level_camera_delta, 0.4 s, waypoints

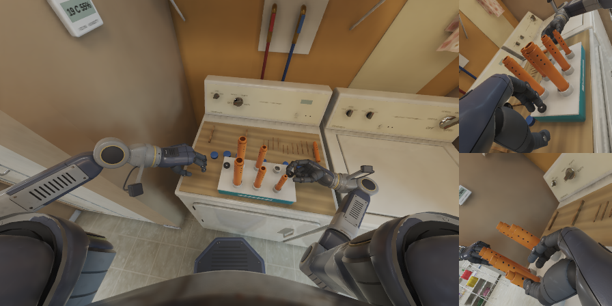R 229 494 251, -95 -3 -30, -30 6 95, 23, tips 14 28 124, 23 67 125, 6 67 125, -10 43 57, -22 41 52. L -116 464 251, 26 96 9, -90 27 -33, 35, tips 15 -22 125, 24 -72 126, 7 -72 126, -10 -40 66, -21 -39 60. Base. Head 0 55. Camera 1564, 0 82 57, 100 0 0

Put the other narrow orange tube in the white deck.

R554462550471537464503t501498500i500500500m500500500r500498507l500498505 L500500500500500500501t499501500i500499500m500500500r500500500l500499499 B500500500 E499500
